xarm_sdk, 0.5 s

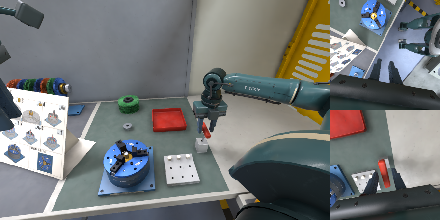R 361 -452 121, -1 0 -100, -50 -87 0, 38. L 398 31 380, 0 0 -100, -96 27 0, 22. Base. Head -37 34. Camera 100 -53 521, 66 -50 -57, -60 -80 0
right.set_servo_cartesian([360.9, -452.3, 121.3, 179.8, 0.7, -29.9])
right.set_gripper_position(290)
left.set_servo_cartesian([398.4, 31.2, 379.6, -179.8, 0.0, -105.5])
left.set_gripper_position(169)
base.move(0.0, 0.0, 0.0)
head.move(-37.1, 34.5)

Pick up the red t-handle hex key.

right.set_servo_cartesian([361.5, -452.0, 71.8, 179.8, 0.8, -30.1])
left.set_servo_cartesian([398.6, 31.1, 379.3, -179.8, 0.1, -105.5])
base.move(0.1, -0.2, 0.0)
